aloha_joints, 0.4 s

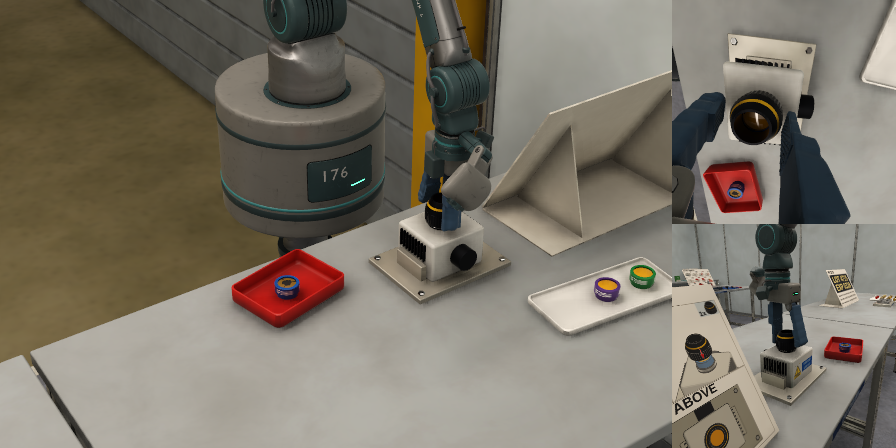R joints -1 32 116 0 32 98, 514 5 109, 0 0 -100, 99 -13 0, 69. Torso joints 255. Base. Camera 1738 -910 1082, -73 42 -54, 50 86 -1
[-0.012, 0.557, 2.021, -0.008, 0.564, 1.717, 0.76, 0.255, 0.000, 0.000, 0.000]

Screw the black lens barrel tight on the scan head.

[-0.031, 0.557, 2.022, -0.005, 0.562, 1.443, 0.76, 0.255, 0.000, 0.000, 0.000]
